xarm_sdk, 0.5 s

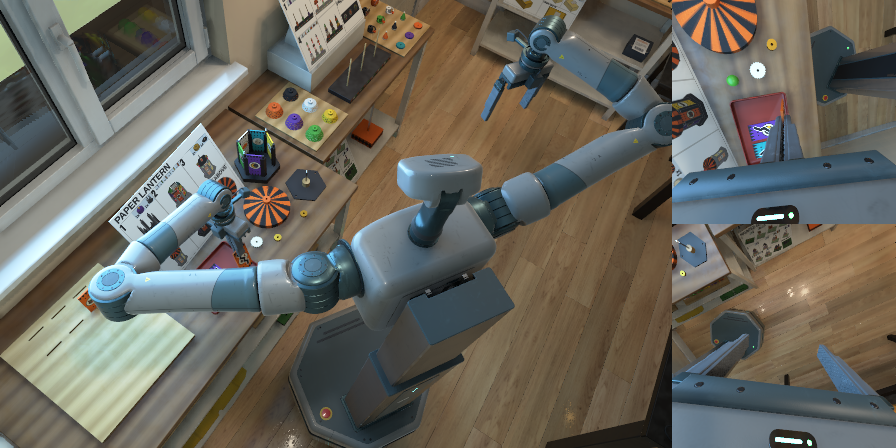R 360 -482 476, 0 0 -100, 0 -100 0, 128. L 380 335 143, -18 -11 -98, -84 -50 21, 3. Base. Camera -291 456 1490, 42 -28 -87, -41 -91 9
right.set_servo_cartesian([359.5, -482.3, 475.8, -179.9, 0.1, 0.1])
right.set_gripper_position(850)
left.set_servo_cartesian([379.9, 335.3, 143.1, 167.8, -0.2, -59.0])
left.set_gripper_position(19)
base.move(0.0, 0.0, 0.0)

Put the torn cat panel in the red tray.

right.set_servo_cartesian([360.2, -482.6, 475.5, -179.9, 0.1, 0.1])
left.set_servo_cartesian([378.6, 336.0, 136.3, 167.8, -0.1, -59.0])
left.set_gripper_position(0)
base.move(0.0, -0.1, 0.0)
